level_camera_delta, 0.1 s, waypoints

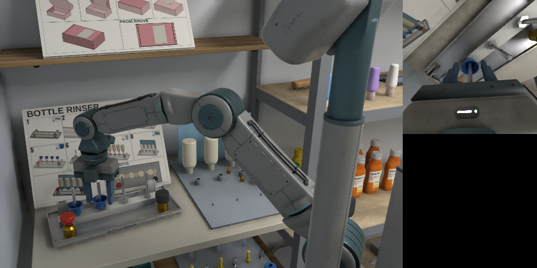R -285 570 914, 0 100 1, 99 0 -16, 52. Base. Camera 633, 0 38 93, 100 0 0

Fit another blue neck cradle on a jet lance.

R500499500500500500506 B500500500
